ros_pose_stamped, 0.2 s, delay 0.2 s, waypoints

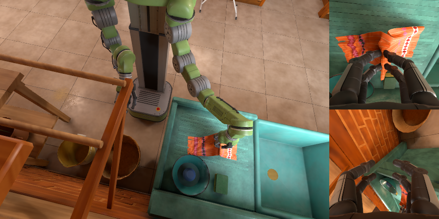R 499 30 199, 66 12 -74, -74 30 -61, 39, tips 19 -28 146, 18 28 146, -18 28 147, -18 -28 147. L 547 561 108, 5 6 -100, -4 100 6, 0, tips 18 3 147, 18 -12 147, -18 -8 147, -18 7 147. Camera 790 251 938, -40 -4 -91, -21 98 6
right_pose: {position: {x: 0.4992, y: 0.0297, z: 0.1992}, orientation: {x: -0.570, y: 0.740, z: -0.165, w: 0.318}}
right_gripper: {position: 0.0395}
right_thumb: {thumb_x: 0.0185, thumb_y: -0.0277, thumb_z: 0.1463}
right_index: {index_x: 0.0184, index_y: 0.0278, index_z: 0.1464}
right_middle: {middle_x: -0.0184, middle_y: 0.0277, middle_z: 0.1471}
right_ring: {ring_x: -0.0184, ring_y: -0.0279, ring_z: 0.1467}
left_pose: {position: {x: 0.5472, y: 0.5609, z: 0.1078}, orientation: {x: -0.020, y: 0.999, z: 0.030, w: 0.027}}
left_gripper: {position: 0.0000}
left_thumb: {thumb_x: 0.0184, thumb_y: 0.0032, thumb_z: 0.1467}
left_index: {index_x: 0.0184, index_y: -0.0124, index_z: 0.1465}
left_middle: {middle_x: -0.0184, middle_y: -0.0085, middle_z: 0.1469}
left_ring: {ring_x: -0.0184, ring_y: 0.0071, ring_z: 0.1470}

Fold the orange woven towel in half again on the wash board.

right_pose: {position: {x: 0.4986, y: 0.0305, z: 0.1993}, orientation: {x: -0.571, y: 0.739, z: -0.165, w: 0.317}}
right_gripper: {position: 0.0393}
right_thumb: {thumb_x: 0.0185, thumb_y: -0.0269, thumb_z: 0.1463}
right_index: {index_x: 0.0184, index_y: 0.0279, index_z: 0.1463}
right_middle: {middle_x: -0.0184, middle_y: 0.0270, middle_z: 0.1470}
right_ring: {ring_x: -0.0184, ring_y: -0.0282, ring_z: 0.1467}
left_pose: {position: {x: 0.5403, y: 0.5848, z: 0.1825}, orientation: {x: -0.011, y: 0.996, z: 0.075, w: 0.057}}
left_thumb: {thumb_x: 0.0183, thumb_y: -0.0094, thumb_z: 0.1401}
left_index: {index_x: 0.0184, index_y: 0.0055, index_z: 0.1390}
left_middle: {middle_x: -0.0184, middle_y: 0.0104, middle_z: 0.1380}
left_ring: {ring_x: -0.0184, ring_y: -0.0116, ring_z: 0.1381}
